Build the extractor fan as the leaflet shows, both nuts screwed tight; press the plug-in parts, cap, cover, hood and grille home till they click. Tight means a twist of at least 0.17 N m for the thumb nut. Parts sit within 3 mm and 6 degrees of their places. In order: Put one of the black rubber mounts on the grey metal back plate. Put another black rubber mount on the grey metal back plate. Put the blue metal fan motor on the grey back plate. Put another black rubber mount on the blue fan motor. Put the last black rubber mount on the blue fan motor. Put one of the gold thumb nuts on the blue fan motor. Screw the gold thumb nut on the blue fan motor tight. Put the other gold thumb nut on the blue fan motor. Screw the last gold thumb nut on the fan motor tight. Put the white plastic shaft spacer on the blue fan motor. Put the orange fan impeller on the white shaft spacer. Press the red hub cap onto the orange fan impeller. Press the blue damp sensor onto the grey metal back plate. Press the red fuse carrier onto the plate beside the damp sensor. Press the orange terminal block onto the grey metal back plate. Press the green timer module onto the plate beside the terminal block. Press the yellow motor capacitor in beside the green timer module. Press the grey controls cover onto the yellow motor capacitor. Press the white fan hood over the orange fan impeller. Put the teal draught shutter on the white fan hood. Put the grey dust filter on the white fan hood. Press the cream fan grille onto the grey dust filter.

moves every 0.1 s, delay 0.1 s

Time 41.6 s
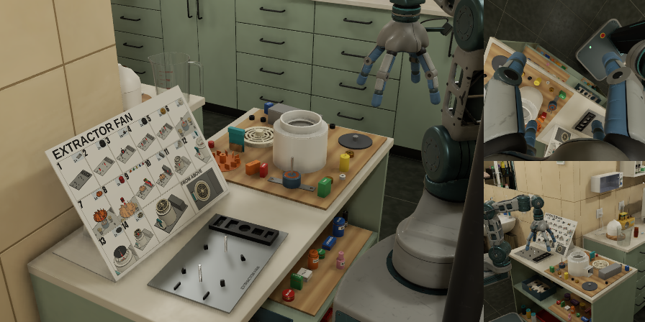C528 R588624572500600500435500424160t500407658i593500658m500593658r407500658e606568504

hold
R493501498500501501500e510499505
R481502493501503502500e513499510
R474503490501504503500
R467505488501505505500
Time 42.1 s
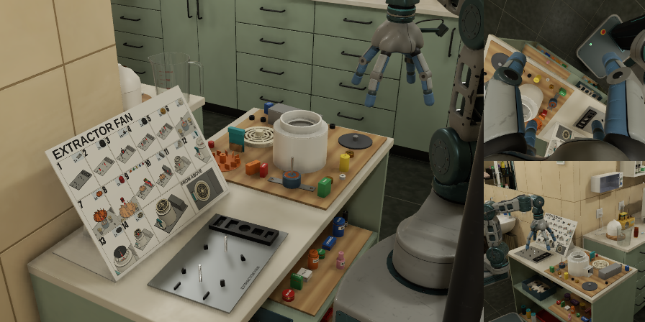C528 R583624570499600501433500426160t500407658i593500658m500593658r407500658e609567506

R462506486500506506500
R461506484500506506500
R459506485501506505500
R458505485501506505500
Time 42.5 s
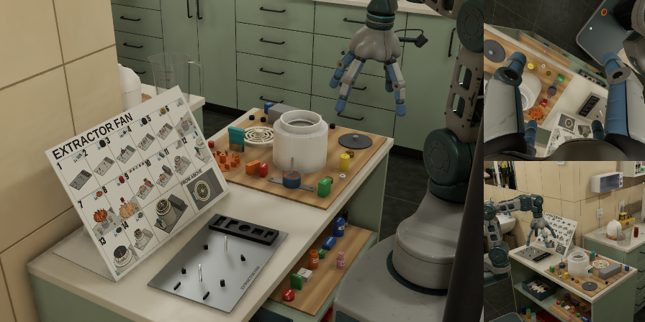C528 R567626564491600503427495432160t500407658i593500658m500593658r407500658e608568504

R459505485501506506500
R459505485501506506500
R459504485501505505500
R459504485501505505500
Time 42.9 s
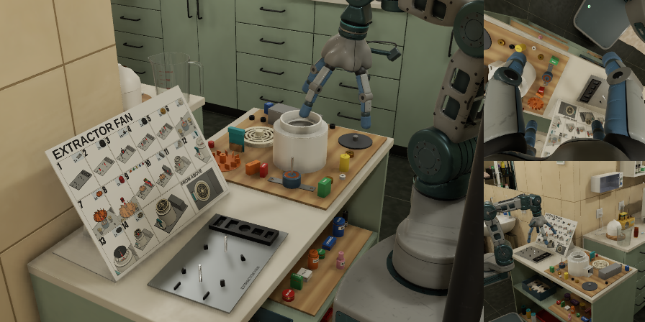C528 R549628558484599505421491439160t500407658i593500658m500593658r407500658e606569502

R460505485501506506500
R460504485502506506500
R460504485502506505500
R459504485501506505500
